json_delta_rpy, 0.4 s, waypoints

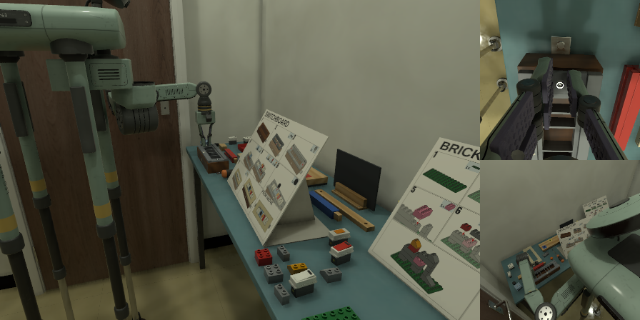R 511 320 828, 0 0 -100, 100 3 0, 14. Base. Camera 255 -994 1184, 29 90 -32, 95 -31 -1

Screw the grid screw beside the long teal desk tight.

{"arm": {"position": {"x": 3.3, "y": 0.1, "z": -1.4}, "rotation": {"roll": -0.1, "pitch": 0.0, "yaw": -26.5}, "grip": 0.00}}
